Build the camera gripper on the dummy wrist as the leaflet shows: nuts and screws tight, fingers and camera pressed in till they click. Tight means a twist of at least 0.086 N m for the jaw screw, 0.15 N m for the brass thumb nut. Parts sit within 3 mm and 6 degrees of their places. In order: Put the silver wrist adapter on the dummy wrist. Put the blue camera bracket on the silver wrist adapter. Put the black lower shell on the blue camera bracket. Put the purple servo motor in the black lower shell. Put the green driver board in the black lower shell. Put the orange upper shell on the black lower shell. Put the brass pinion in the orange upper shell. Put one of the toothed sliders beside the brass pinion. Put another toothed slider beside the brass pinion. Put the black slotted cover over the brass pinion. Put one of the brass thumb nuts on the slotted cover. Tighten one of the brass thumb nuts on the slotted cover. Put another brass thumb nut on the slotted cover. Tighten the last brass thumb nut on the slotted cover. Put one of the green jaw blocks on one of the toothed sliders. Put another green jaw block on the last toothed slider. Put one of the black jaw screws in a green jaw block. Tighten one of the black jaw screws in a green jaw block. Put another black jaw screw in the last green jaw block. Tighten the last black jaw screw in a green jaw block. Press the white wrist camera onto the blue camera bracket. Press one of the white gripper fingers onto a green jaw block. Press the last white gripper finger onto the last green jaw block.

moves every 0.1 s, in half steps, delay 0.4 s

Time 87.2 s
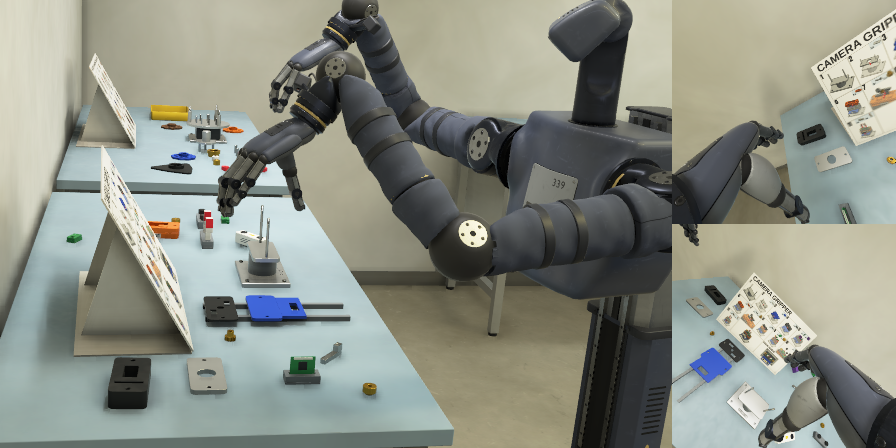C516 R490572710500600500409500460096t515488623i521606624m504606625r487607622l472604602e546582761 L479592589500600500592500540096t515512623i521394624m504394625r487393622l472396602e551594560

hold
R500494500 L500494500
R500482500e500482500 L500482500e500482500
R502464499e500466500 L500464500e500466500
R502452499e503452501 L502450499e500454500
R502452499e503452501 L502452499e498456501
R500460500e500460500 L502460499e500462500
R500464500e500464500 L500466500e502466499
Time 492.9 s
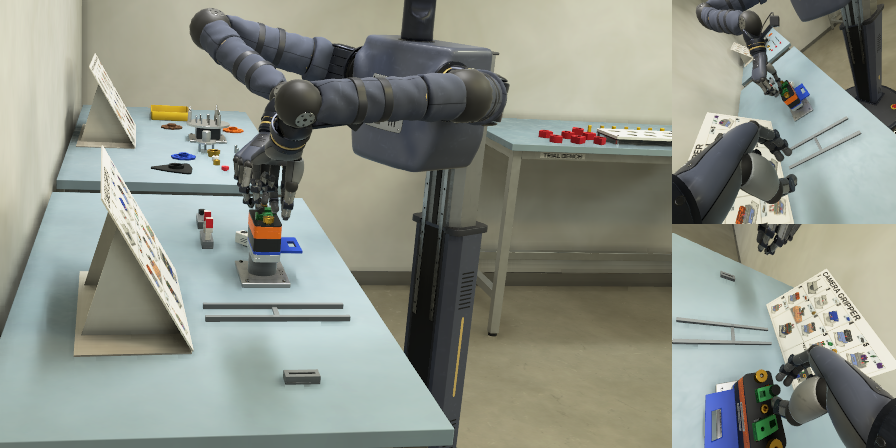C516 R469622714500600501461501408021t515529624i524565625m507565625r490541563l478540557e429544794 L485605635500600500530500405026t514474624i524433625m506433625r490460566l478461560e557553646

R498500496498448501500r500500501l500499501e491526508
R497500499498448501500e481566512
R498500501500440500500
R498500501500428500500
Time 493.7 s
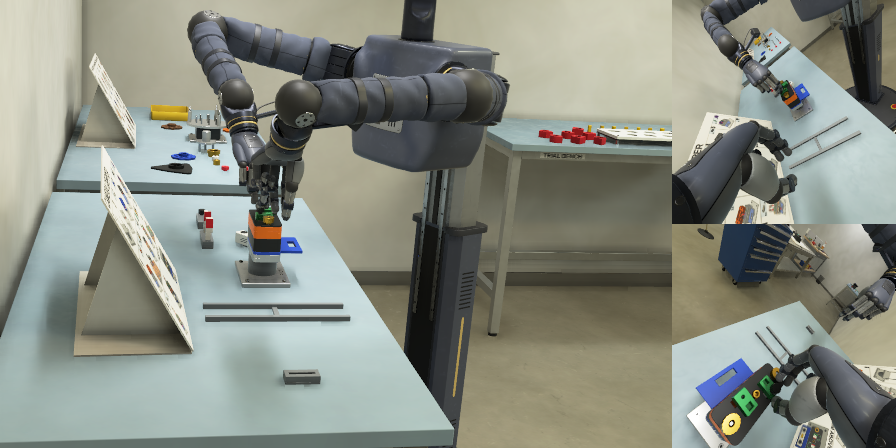C516 R468622713500600500556500417021t515529624i524565625m507565625r490540566l479539560e427548803 L485605635500600500530500405026t514474624i524433625m506433625r490460566l478461560e557553646

R501500497500386500500
R501500497501388502500e543504401
R502504499501396502500e544488414
R502506499501410502500
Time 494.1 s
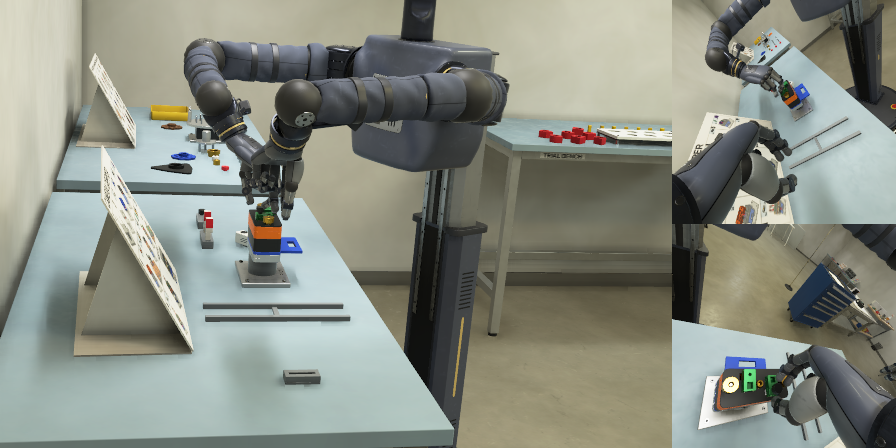C516 R468622714500600500596500473021t515529624i524565625m507565625r490540566l479539560e428563793 L485605635500600500530500405026t514474624i524433625m506433625r490460566l478461560e557553647

R500508500502428504500e534490446
R498510501502446504500e525490463
R497508499499464503500
R500508500499480503500
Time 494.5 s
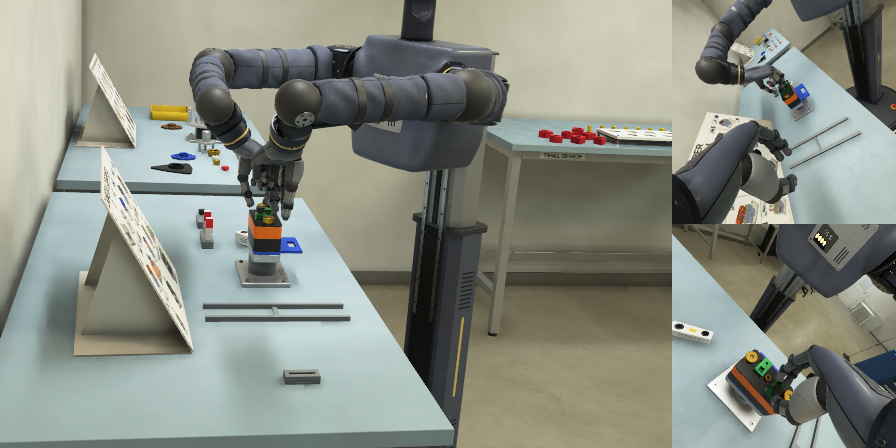C516 R469622713502600499586499551021t515529624i524565625m507565625r490540566l479539560e436564773 L485605635500600500530500405026t514474624i524433625m506433625r490460566l478461560e557553646

R500504500501492502500
hold
hold
Rt500501500i500499500m500499500
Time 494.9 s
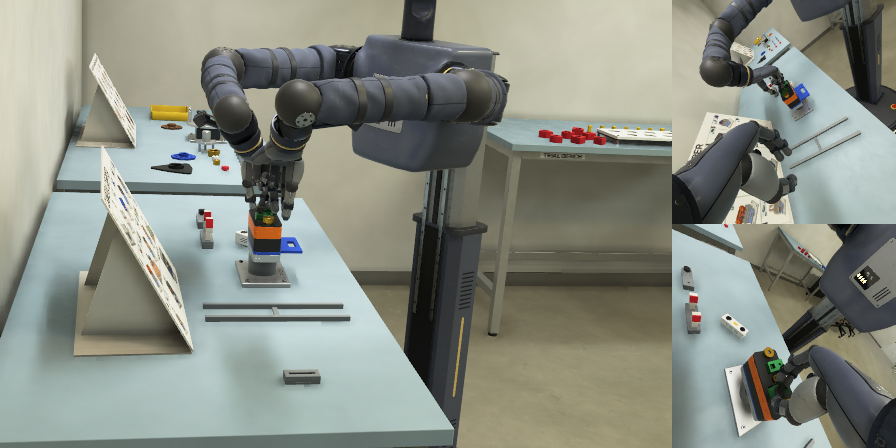C516 R469623713501600500558500582021t515529624i524565625m507565625r490540566l479539560e441563765 L485605635500600500530500405026t514474624i524433625m506433625r490460566l478461560e557553646

R501502502t500504500i500496500m500496500
hold
Rt500504500i500496500m500495500
R498500501500502500500t500504500i500496500m500495500
R500500500500506500500t500501500i500496500m499500500
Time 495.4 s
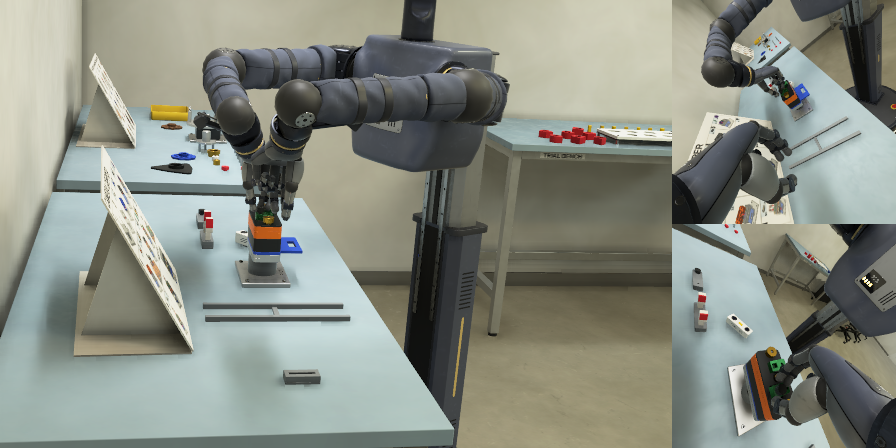C516 R469624713501600500555500584021t515529624i524565625m507565625r490540566l479539560e442563764 L485605635500600500530500405026t514474624i524433625m506433625r490460566l478461560e557553646

R500500500500526500500t500499500i500495500
R500500500500550500500i500495500
R498500501500578500500t500502500i500500499m500498500e466504552 Le500500500
R498500501498602501500t501507498i499499499m500496499r500500499l500501499
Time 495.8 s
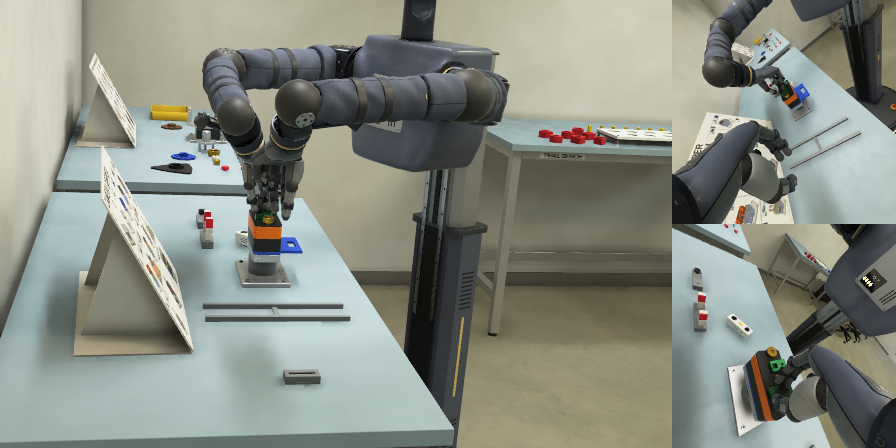C516 R469624713500600500555500583013t515533624i524560625m507561626r490540566l479539560e442563764 L485605635500600500530500405026t514474624i524433625m506433625r490460566l478461560e557553646

R498498501498614501500t501509498i499499499m500495499r500500497l501500497e451498595
R499498503499616498500t501509498m500495498e456490600
R499498503499616498500t501509497i500497499m500493497r500500497l501501497
R500500500499614498500t501509497i500496499r500500497l501501497e472470597
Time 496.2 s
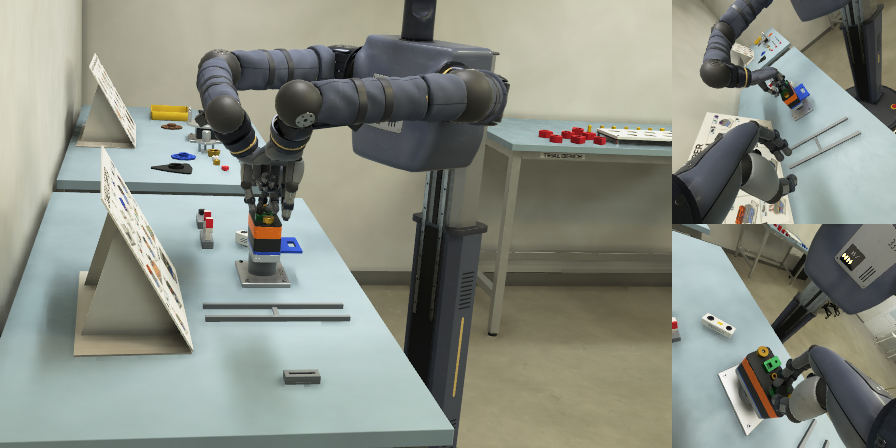C516 R469624713500600500581500559011t515532624i524555625m506562625r490540566l479539560e438565770 L485605635500600500530500405026t514474624i524433625m506433625r490460566l478461560e557553646

R500500500498606501500t501511496i499495498m500491496
R500498500498596501500t501512496r500500497l500500498e495428550
R498498501497582499500r500501497l500500498e507414525
R498498501498568501500m499490496l500500498
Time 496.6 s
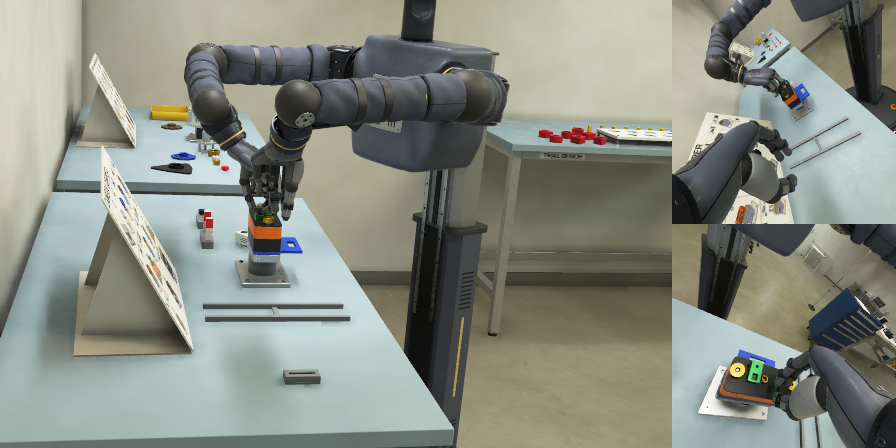C516 R469624713500600501598500479009t515535624i523556625m506562626r490540563l479539557e428563790 L485605635500600500530500405026t514474624i524433625m506433625r490460566l478461560e557553647

R498498501500558500500r500501497l500501498
R496498502500550500500e520436487
R497500503500546500500e506484498
R497500503501554502500i499495498r500501499l500501499e491526508
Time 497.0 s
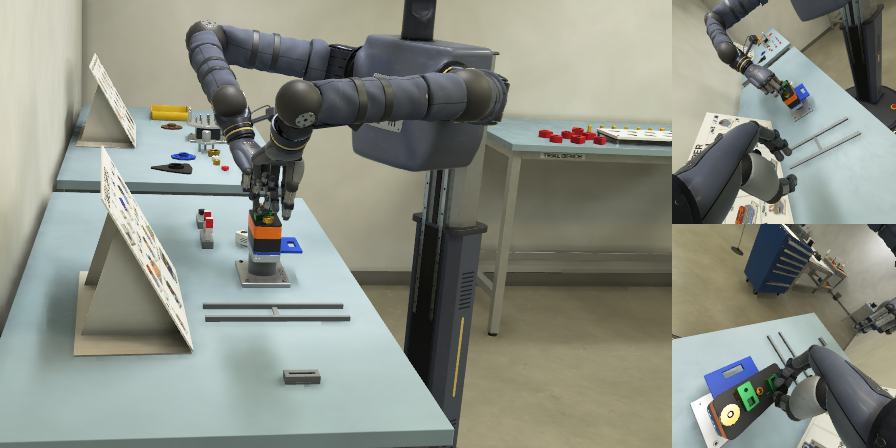C516 R469625713500600500561500421007t515536624i523555624m507562626r490540560l479540554e427549801 L485605635500600500530500405026t514474624i524433625m506433625r490460566l478461560e557553647

R496500502501566502500
R496498500499582503500t500509498r500501499
R497498497499594503500t500510497r500501499e500532459
R497500497498604501500i499494498
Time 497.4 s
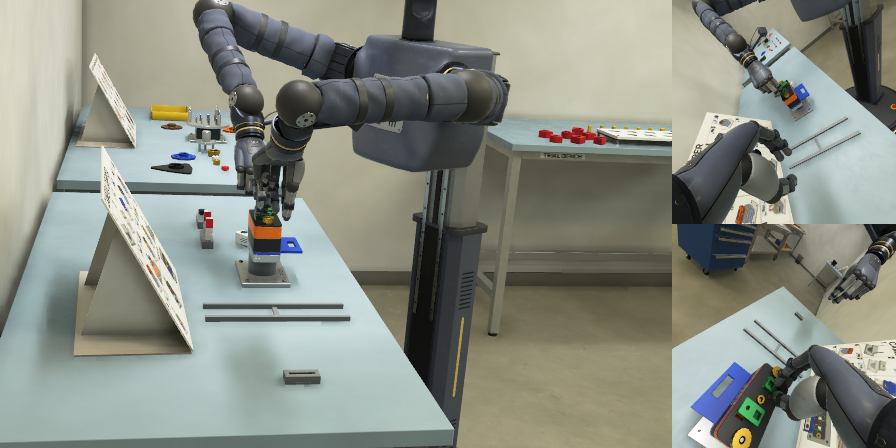C516 R470624713501600500526500404007t515537623i523556625m506562626r490541557l478541552e430538799 L485605635500600500530500405026t514474624i524433625m506433625r490460566l478461560e557553647

R497500499500610500500e526514408
R497498499501606502500t500511496
R497500499501596502500e537514413
R498500501501580502500
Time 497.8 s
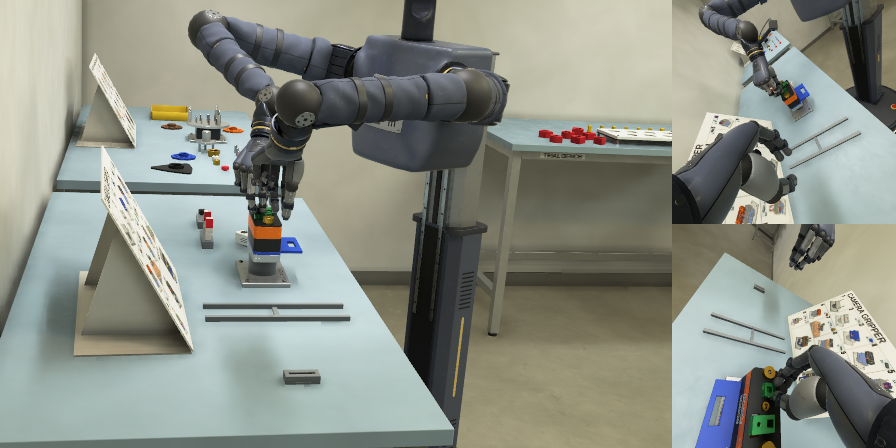C516 R470624713501600500470500405007t516536624i524556625m506562626r490542556l478542551e429546795 L485604635500600500530500405026t514474624i524433625m506433625r490460566l478461560e557553647

R499498503503562501500t500510497i499497499m500492496e530498448
R499500503503540501500t500508498i499498500m500493497
R499500503500524500500
R499500503500512500500
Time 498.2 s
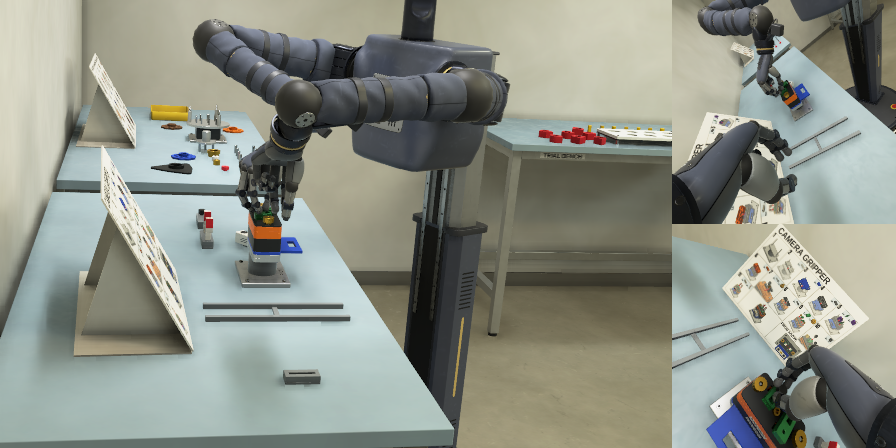C516 R469624712501600499412500452007t515536624i524554624m506561626r490543556l478542551e435550777 L485605635500600500530500405026t514474624i524433625m506433625r490460566l478461560e557553646

R500500500
R500500500
hold
Rt501507498i500499499m500495498
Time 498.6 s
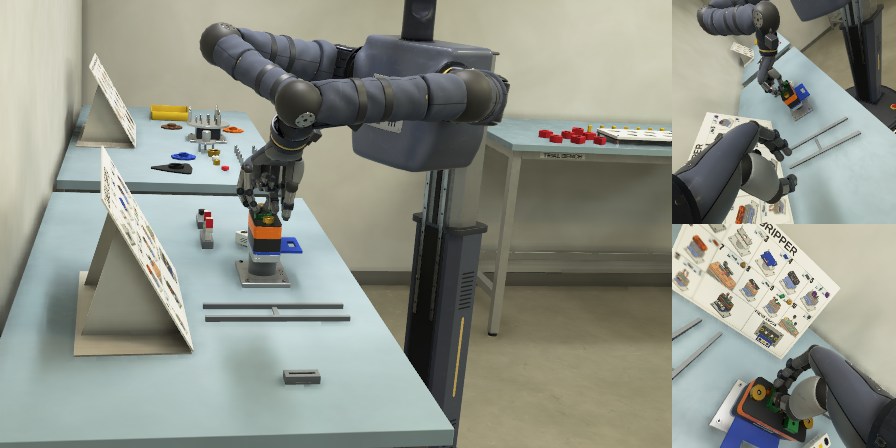C516 R469624713500600500401500484008t515535624i523554625m506561626r490543556l478542551e439551770 L485605635500600500530500405026t514474624i524433625m506433625r490460566l478461560e557553647

Rt500503499m500498499
Rt500499500i500501500m500501500
Rt500498500i500502500m500502500
R500500500500498500500t500497500i500504501m500503500
R499498503500494500500t500496500i500505500m500504500
R499496507500488500500t501496500i500508501r500498503l500499501
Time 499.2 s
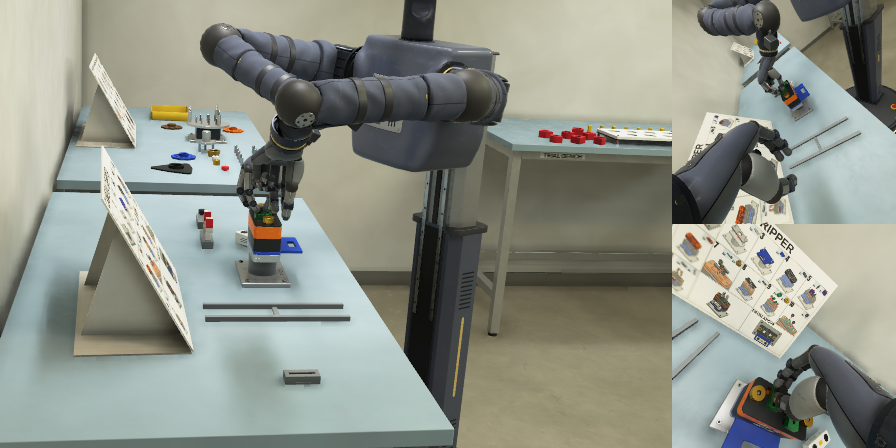C516 R469624713500600500401500485008t514534624i524554624m506561626r490543556l478542551e439551769 L485605635500600500530500405026t514474624i524433625m506433625r490460566l478461560e557553647

R501492506500472500500m500501499r500498506l501498505e487480525
R500490504500452500500t501499500r500499505l500499504e482478538
R499490503500426500500i500502500m500499500r500499503l501498504e472476562
R499492503500406500500r500500502l500499504e463480586
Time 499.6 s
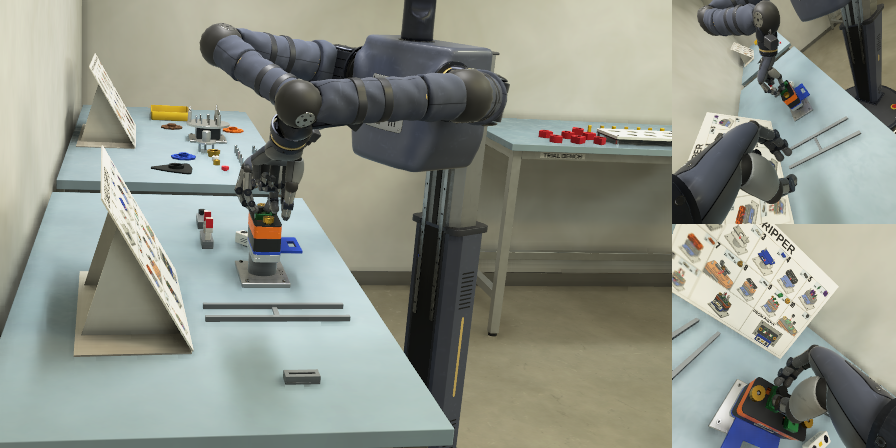C516 R469624713500600500401500483015t514531624i524558625m506564626r490543556l478542551e439551770 L485605635500600500530500405026t514474624i524433625m506433625r490460566l478461560e557553647

R499494503497396499500r500500502l501499504e464486598
R499496503497392499500r500500502
R499500503500396500500r500500502e481490582
R500500500500404500500r500500502
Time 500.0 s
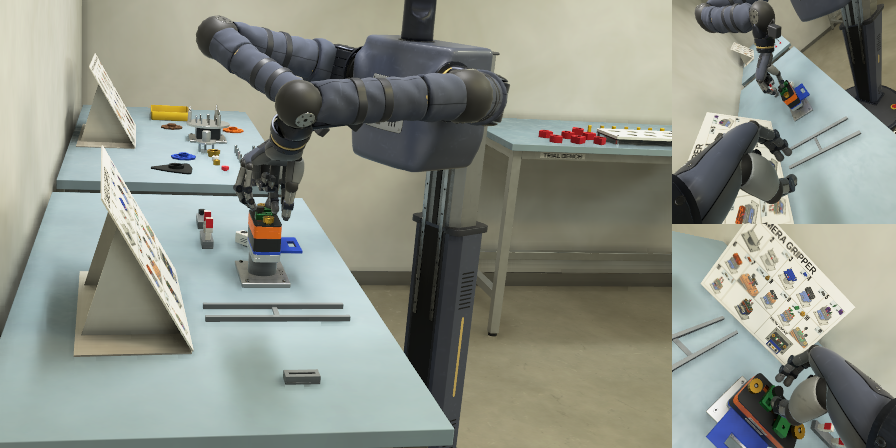C516 R469623714500600500413500451021t515529624i524564626m506565625r490541561l478540555e435547778 L485605635500600500530500405026t514474624i524433625m506433625r490460566l478461560e557553647

R499498498499414498500r500500502e502468536
R499498498499426498500e513450510
R499498498497438499500
R497498497497448499500e499502503
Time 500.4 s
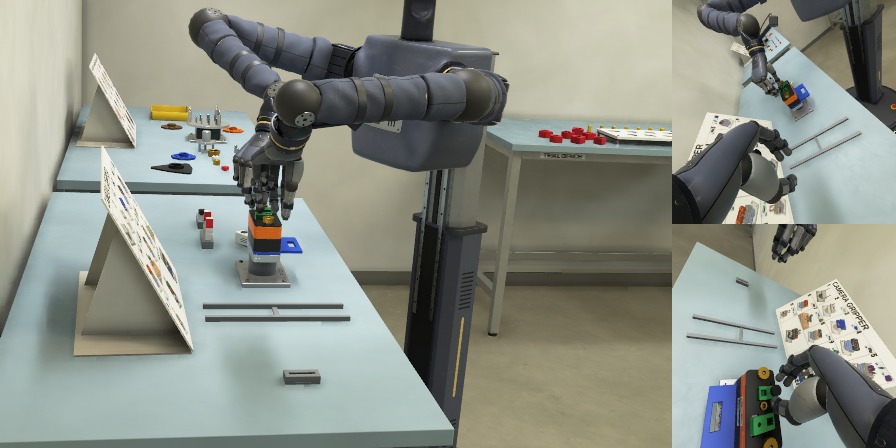C516 R469622714500600501472501404021t515529624i524564625m506565626r490541564l479539559e429544797 L485604635500600500530500405026t514474624i524433625m506433625r490460566l478461560e557553647

R497500497499450498500e480556515
R498500501499446498500
R498500501500436500500
R500500500500424500500
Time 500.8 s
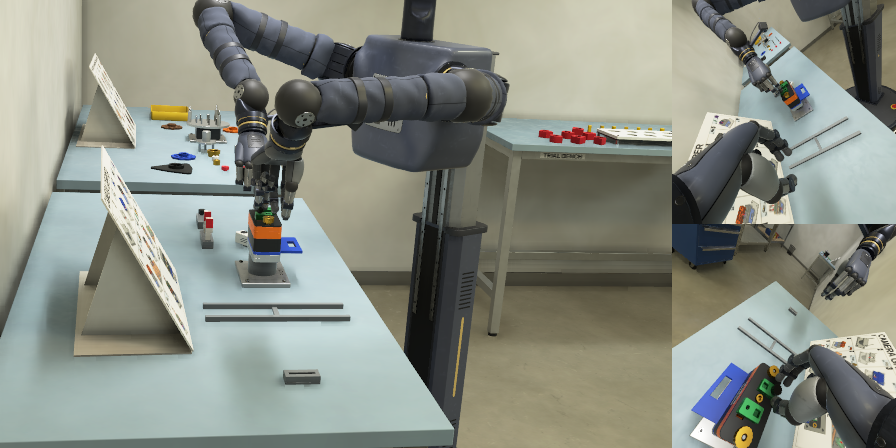C516 R469622714500600500527501404021t515529624i524564625m506565626r490541566l479539559e431536800 L485604635500600500530500405026t514474624i524433625m506433625r490460566l478461560e557553647

R502502499500416500500
R502504499498414501500
R501506497498422501500
R499510498500438500500
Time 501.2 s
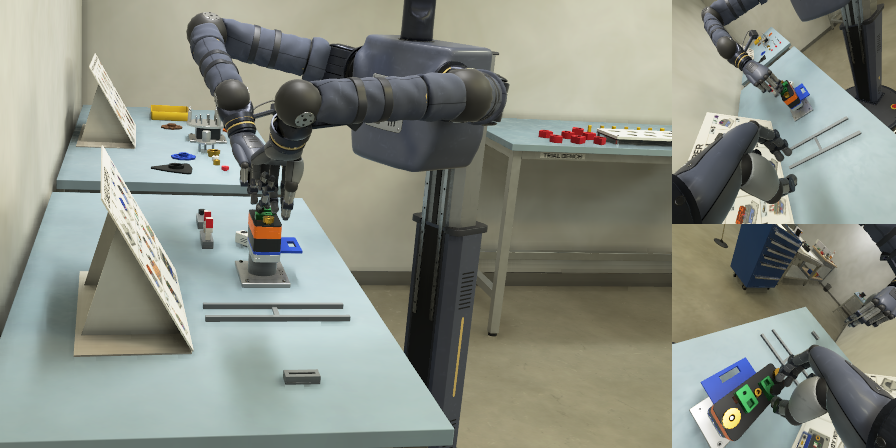C516 R468622714500600500563500422021t515529624i524565625m506565626r490541566l479539559e427549802 L485604635500600500530500405026t514474624i524433625m506433625r490460566l478461560e557553646

R500510500500458500500e511508459
R501508502500474500500
R500504500501486502500
hold
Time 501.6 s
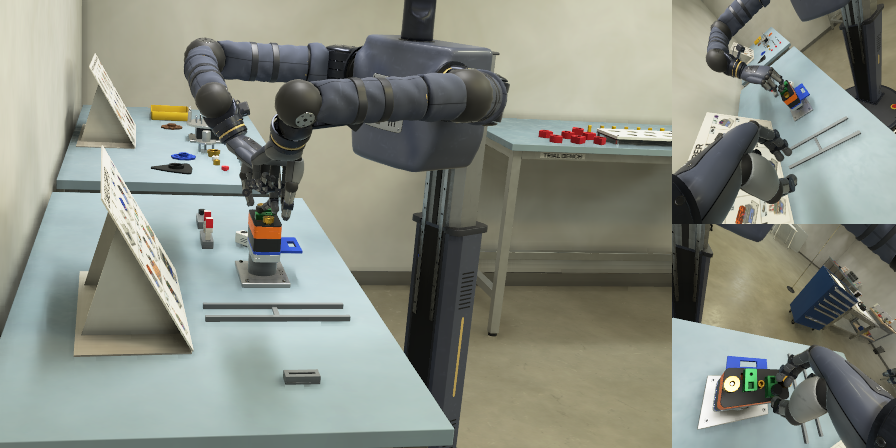C516 R469622714500600499596500471021t515529624i524565625m506565626r490541566l479539559e427562793 L485605635500600500530500405026t514474624i524433625m506433625r490460566l478461560e557553646

R500500500500498500500
hold
Rt500501500i500499500m500498500
Rt500505500i500495500m500494500
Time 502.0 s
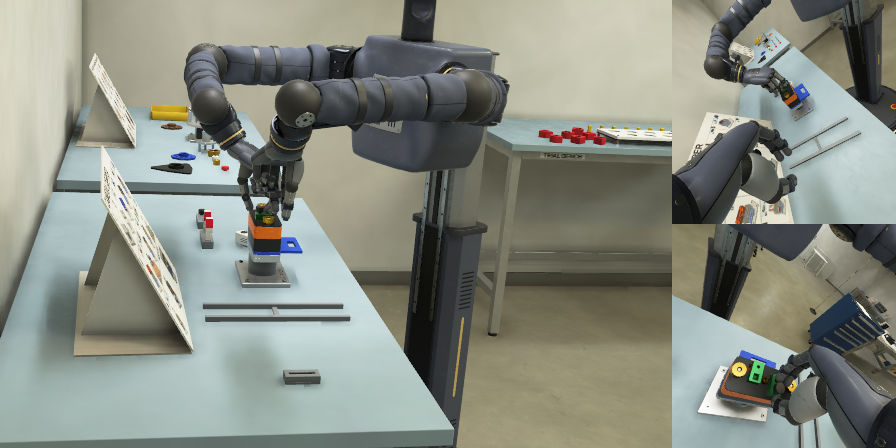C516 R469624714500600500600499494021t515529624i524565625m506565626r490541566l479539559e429564787 L485605635500600500530500405026t514474624i524433625m506433625r490460566l478461560e557553647

hold
R501502502t500505500i500495500m500494500
R500502500500502500500t500505500i500494500m500494500
Rt500499500i500499500m500494500
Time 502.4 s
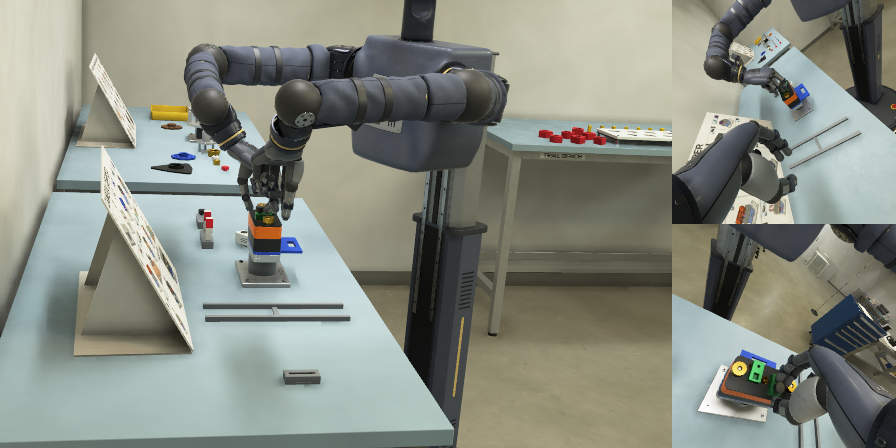C516 R469624713501600500600499495020t515529624i524564625m506564626r490541566l479539559e429564787 L485605635500600500530500405026t514474624i524433625m506433625r490460566l478461560e557553647

R498500501500502500500t501506498i499497499m500497498
R498500501500516500500t502516495i498493497m500495496r500500498l500501498
R500500500500536500500t502522492i498491496m499493495r500500497l500500497
R500500500500562500500t502516495i499492497m499494497l501500497e486484549
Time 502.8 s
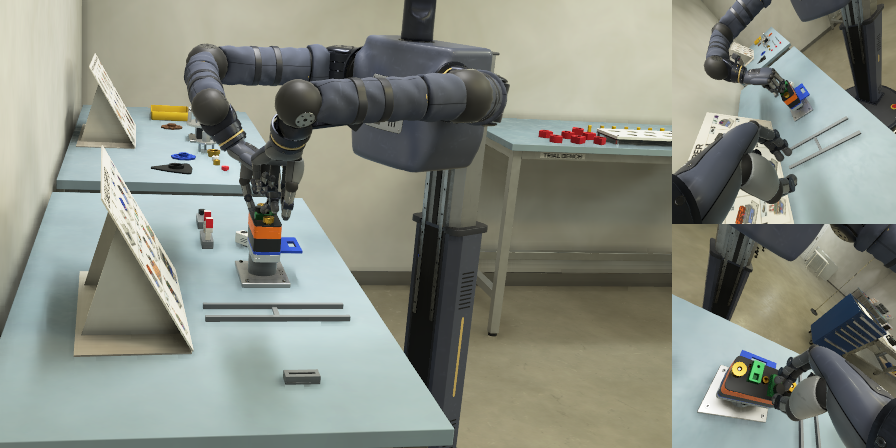C516 R469624713501600500600499494011t515533625i524559626m506558626r490541566l479539559e429564787 L485605635500600500530500405026t514474624i524433625m506433625r490460566l478461560e557553647

R500500500500586500500t502515495r500500497l501500497
R500498500500594500500t503515495i498490497m500493497r500500497e489450561
R502498499500588500500t503517493i497489496m500492496l500500498
R502500499500576500500t503519493i497488496r499500497l500500498
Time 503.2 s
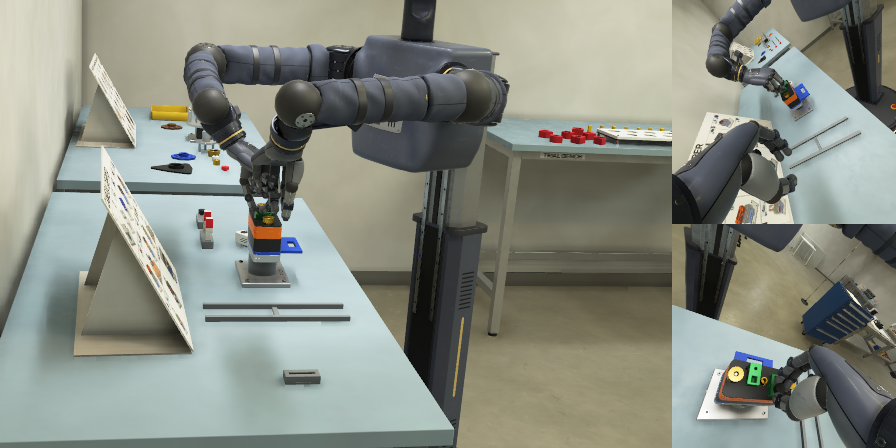C516 R469625713500600500597500476008t515535624i524560626m506557625r490541563l479539557e428564790 L485605635500600500530500405026t514474624i524433625m506433625r490460566l478461560e557553647

R501500497500564500500t503520492i497487495m500491495l500500498
R502498499500556500500m500491496r500501497l500501498
R502498499500554500500t504520492r500501498e507470495
R502500499499552498500r500501498l500501499
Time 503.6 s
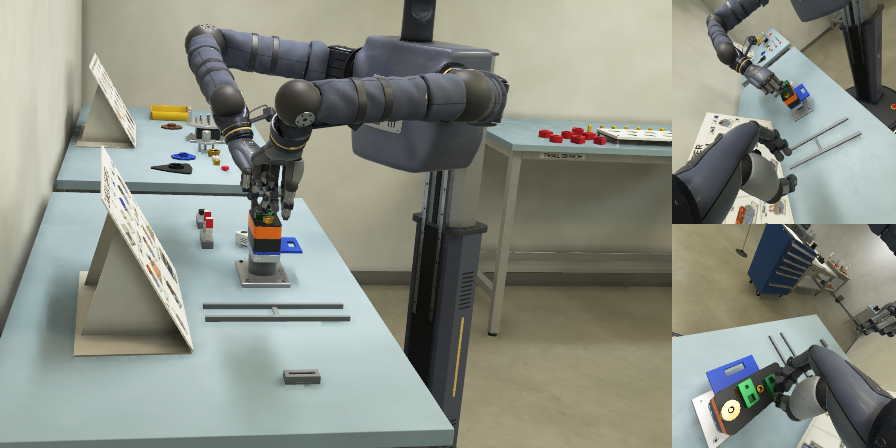C516 R469625713500600500563500422007t514536624i524560626m506556625r491540560l479539554e426554801 L485604635500600500530500405026t514474624i524433625m506433625r490460566l478461560e557553647

R499500498499552498500
R499498498500548500500
R501500497500542500500t506520492r500501499l500501499
R501498497498534501500t506513496i499491497m499494497
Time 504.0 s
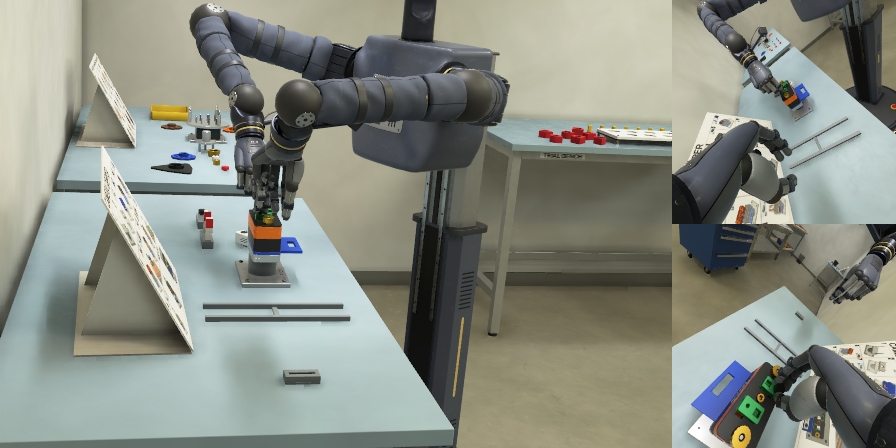C516 R469624713500600501526501404007t513536624i524559626m506556625r490541557l479540552e428542801 L485604635500600500530500405026t514474624i524433625m506433625r490460566l478461560e557553647

R499498498498524501500t507513496
R499498498500512500500t508516494m499493496r499501499
Rt508518493i497490496m500492496
Rt508520492i497488495m500492496
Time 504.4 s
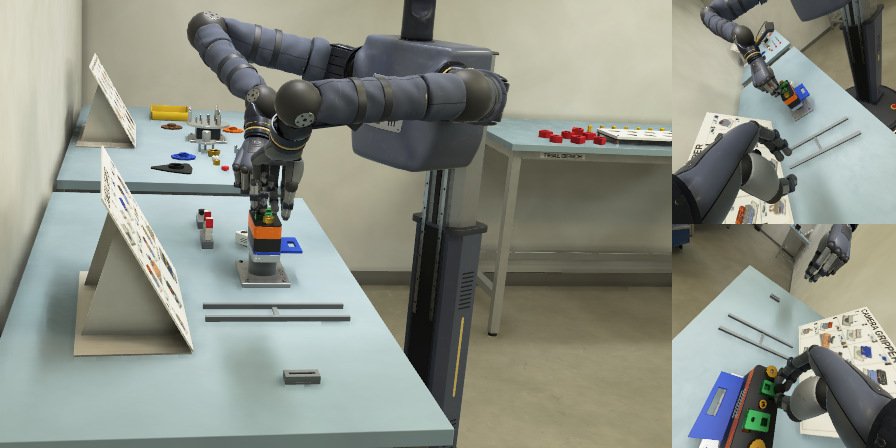C516 R469625713501600500494500400007t512536623i523559625m506557625r490542556l478541551e427547800 L485605635500600500530500405026t514474624i524433625m506433625r490460566l478461560e557553647

hold
Rt508519493m500493497
Rt504509497i498494498m500497498
Rt500499500i499500500m500501500
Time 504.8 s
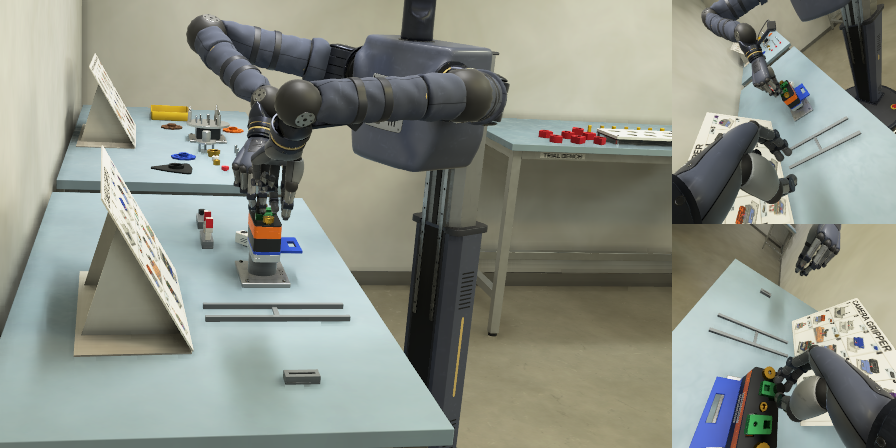C516 R469624713501600500486500401006t512536623i524559625m506556624r490543556l478542551e427548799 L485605635500600500530500405026t514474624i524433625m506433625r490460566l478461560e557553646

Rt500498500i500502500m500502500
Rt500497500i500503500m500503500
Rt500497500i500504500m500504500
R501500502t501495500i499505500m500506500r500499502l500499502
Rt502497501i499503500m500506501r500499503l500499503
Rt502498501r500498507l501497504
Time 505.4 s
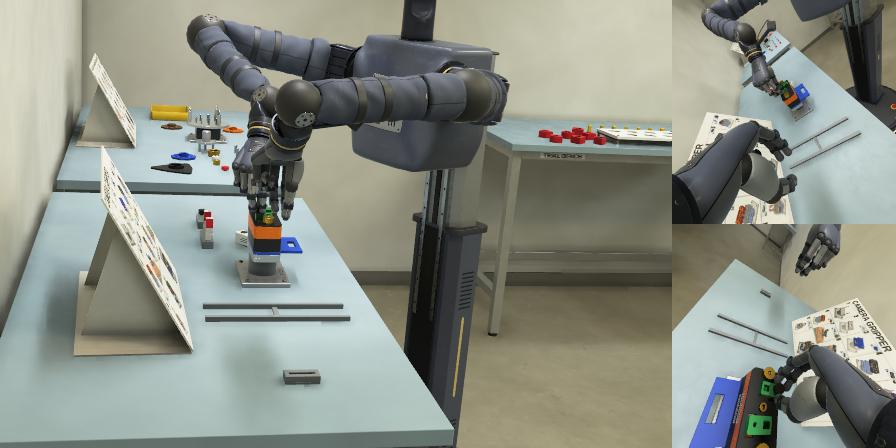C516 R469624713501600500486500401010t512534624i525561625m506557624r489543556l478542551e427548799 L485605635500600500530500405026t514474624i524433625m506433625r490460566l478461560e557553646

Rt502499501r500500505l501499505
Rr500499503
Rr500500502l500500503
Rr500500502
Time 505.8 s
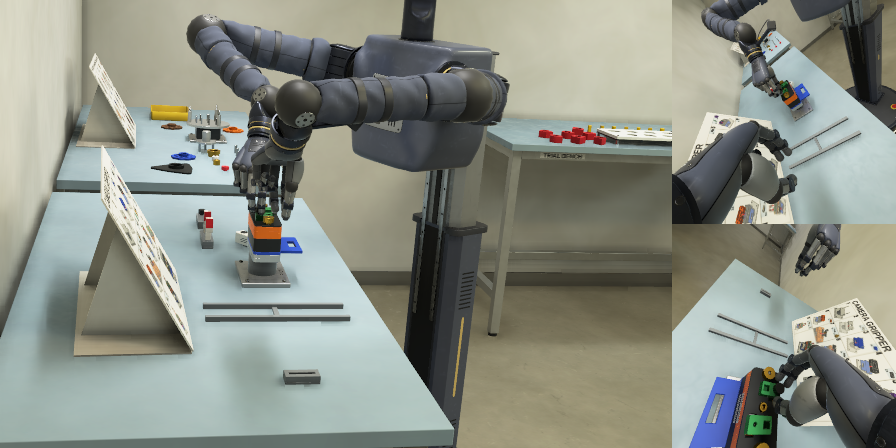C516 R469624713501600500486500401020t513529624i524565625m506564625r490542558l478541553e427548799 L485605635500600500530500405026t514474624i524433625m506433625r490460566l478461560e557553646

Rr500500502l500500502
R500498500500498500500r500500502e502490499
R500496500500494500500l501500501
R502494499501482502500r500500502
R500492500501466502500
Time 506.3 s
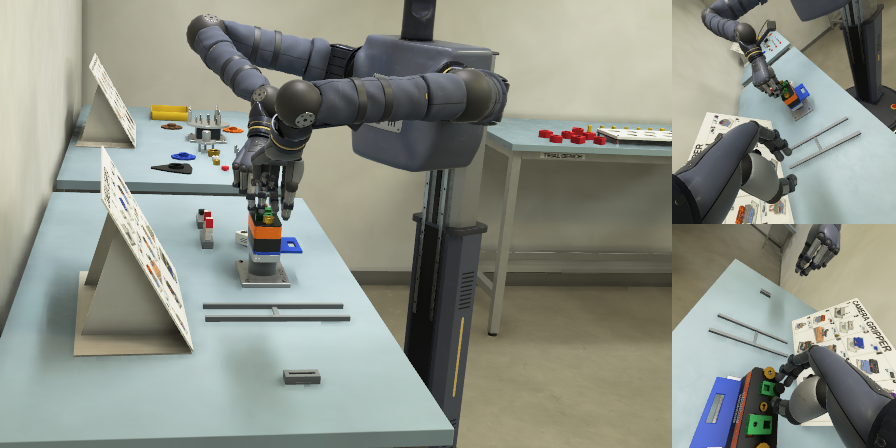C516 R469624713501600500486500401022t514528625i524565625m506565625r490541563l478539558e427548799 L485605635500600500530500405026t514474624i524433625m506433625r490460566l478461560e557553646

R500490500500454500500
R498490501499448498500
R498494501500448500500m501500500
R497496499498450501500
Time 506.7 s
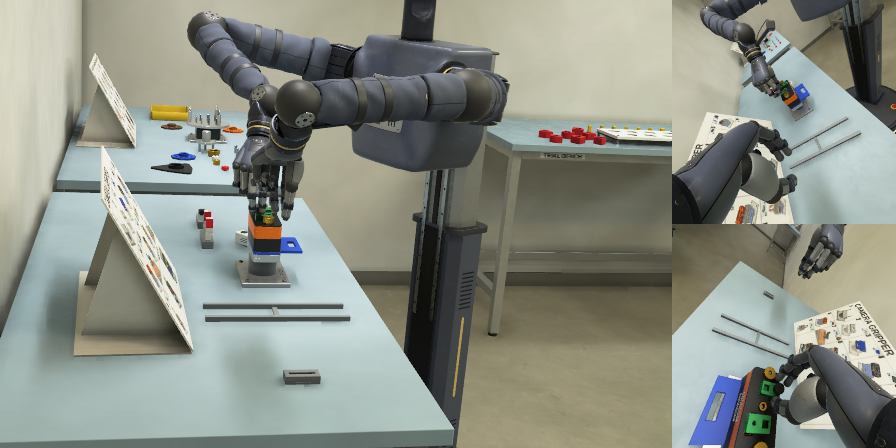C516 R469624713500600500493500400022t515528625i524565625m506565625r490541565l479539559e428546799 L485605635500600500530500405026t514474624i524433625m506433625r490460566l478461560e557553647

R499498498500448500500
R500500500500444500500
R501502502500436500500
R501500502500426500500
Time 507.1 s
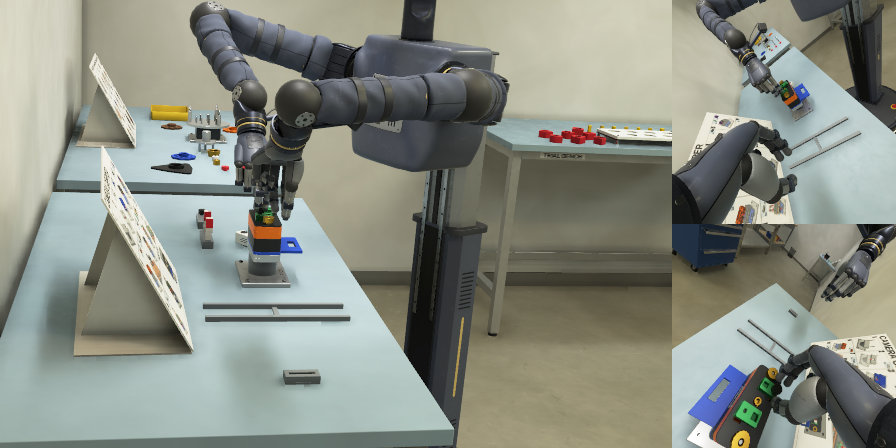C516 R469622713500600500528500404022t515528625i524565625m506565625r490541566l479539559e429541801 L485604635500600500530500405026t514474624i524433625m506433625r490460566l478461560e557553647

R500500500500418500500e501558462
R501504497499416498500
R501506497499426498500
R500510500500440500500e513522449
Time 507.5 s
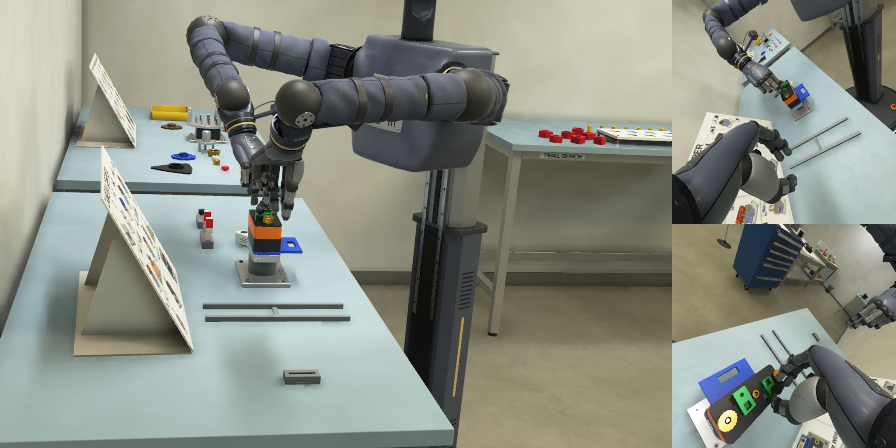C516 R469622713500600500564500423021t515528625i524565625m507565625r490541566l479539559e426551801 L485605635500600500530500405026t514474624i524433625m506433625r490460566l478461560e557553646

R500510500499456503500e512508462
R500508500501472502500e509502475
R500506500500486500500
hold
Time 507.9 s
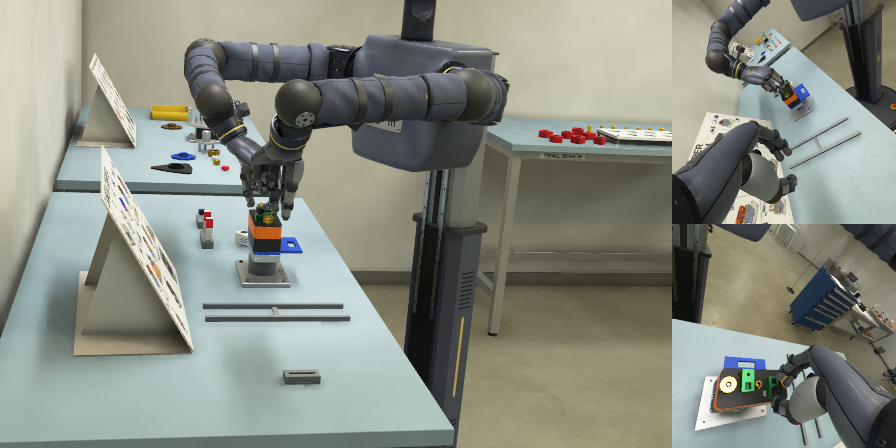C516 R469622712501600500596499471021t515528625i524565625m507565625r490541566l479539559e428562792 L485605635500600500530500405026t514474624i524433625m506433625r490460566l478461560e557553646

hold
hold
Rt500506500i500495500m500495500
hold
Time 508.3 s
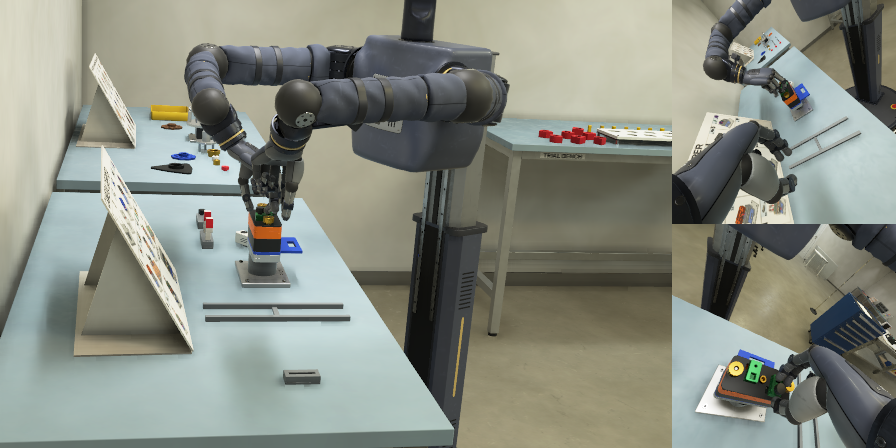C516 R469624712501600500600499494021t515528625i524565625m507565625r490541566l479539559e430564786 L485605635500600500530500405026t514474624i524433625m506433625r490460566l478461560e557553647

Rt500506500i500495500m500495500
Rt500506500i500494500m500495500
R501500502500502500500t500501500i500494500m499500500
R501500502500506500500t501506498i499498499m499497499
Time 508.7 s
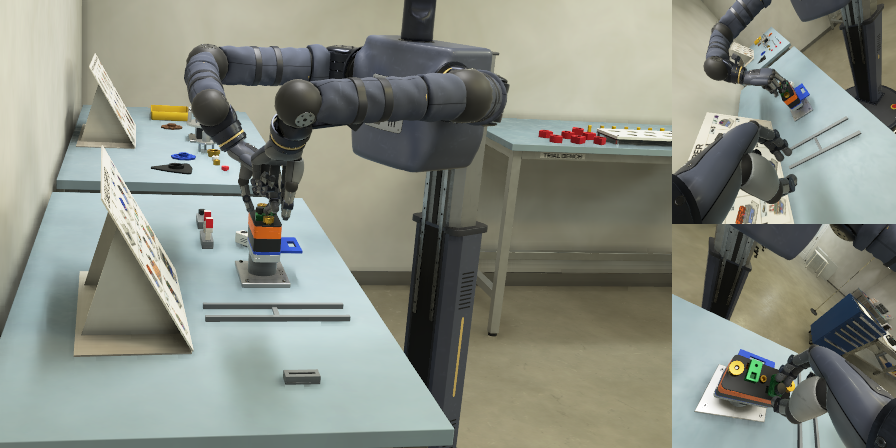C516 R469624712501600500600499494017t515531625i524563626m507563625r490541566l479539559e430564786 L485605635500600500530500405026t514474624i524433625m506433625r490460566l478461560e557553647

R498500501500524500500t502515495i498495498m499494497r500500497l500500498
R498500501500546500500t502519493i498494497m500492496
R499500503500572500500t502517494r500500497l501500497e484476559
R499500503500590500500i499491497m500490496r500500497
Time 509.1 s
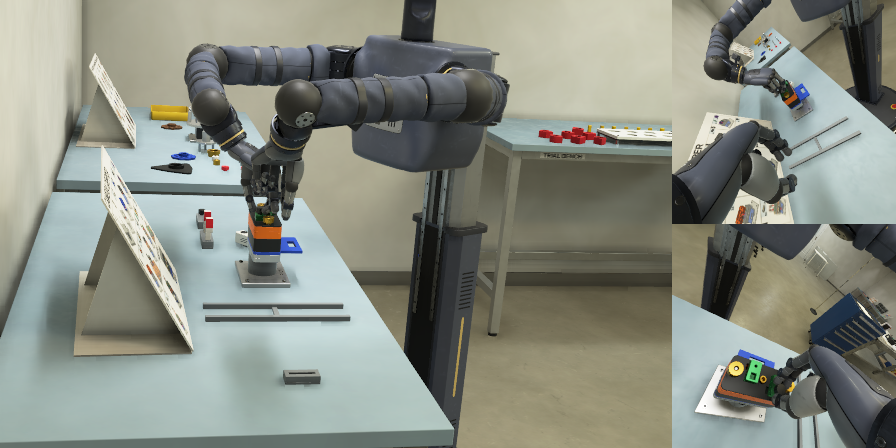C516 R469624712501600500600499493011t514533625i524558626m506560626r490541566l479539559e430564786 L485605635500600500530500405026t514474624i524433625m506433625r490460566l478461560e557553647

R501498502500592500500t505516495l501501497
R500498500500584500500t507518494i498491497m499487495r500500497e501428532
R500498500500572500500t509521492i498491496m499486493r500500497l500500498
R500498500498562501500t509522491i497491496m499485493l500500498
